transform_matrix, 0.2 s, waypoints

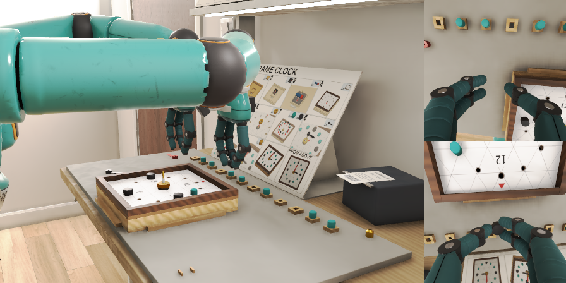R 591 -26 86, 1 8 -100, 0 100 8, 9, tips 0 -12 145, 12 13 146, -12 13 147. L 543 135 91, -2 9 -100, -1 -100 -9, 27, tips 0 22 146, 12 -21 146, -12 -22 146. Base. Camera 121 -825 337, 45 86 -22, 88 -47 -1
right matrix: -1.000 0.000 0.014 0.591 0.001 0.997 0.076 -0.026 -0.013 0.076 -0.997 0.086; gripper: 0.009; thumb: 0.000 -0.012 0.145; index: 0.012 0.013 0.146; middle: -0.012 0.013 0.147
left matrix: 1.000 -0.006 -0.017 0.543 -0.005 -0.996 0.092 0.135 -0.018 -0.092 -0.996 0.091; gripper: 0.027; thumb: 0.000 0.022 0.146; index: 0.012 -0.021 0.146; middle: -0.012 -0.022 0.146
base: 0.000 0.000 0.000

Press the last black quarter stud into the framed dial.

right matrix: -1.000 0.001 0.005 0.538 0.002 0.997 0.077 -0.017 -0.005 0.077 -0.997 0.085; gripper: 0.000; thumb: 0.000 -0.003 0.142; index: 0.012 0.008 0.145; middle: -0.012 0.004 0.144
left matrix: 1.000 -0.006 -0.009 0.593 -0.005 -0.990 0.138 0.170 -0.010 -0.138 -0.990 0.088; thumb: 0.000 0.023 0.146
